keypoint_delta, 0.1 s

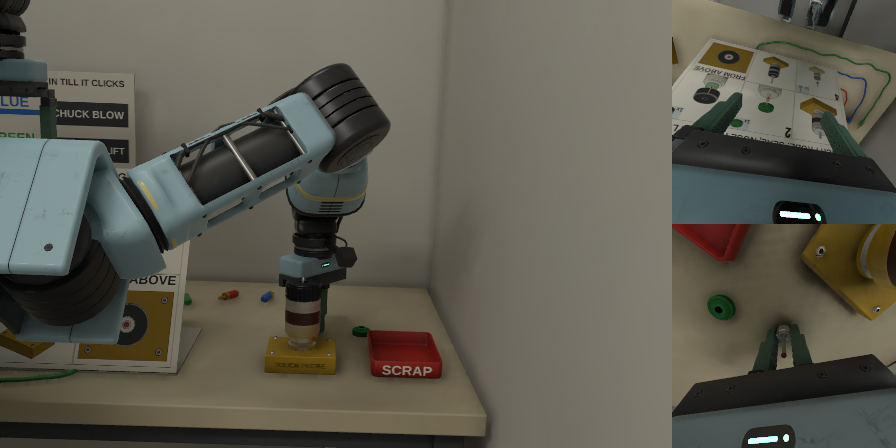R -25 372 1082, 1 100 0, -64 0 -76, 19. L -445 93 943, 0 100 0, -100 0 0, 110. Base. Camera 1289, 1 18 98, 100 -4 0

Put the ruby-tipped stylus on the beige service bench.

R500501500509500511491500489 L500500501 B500500500
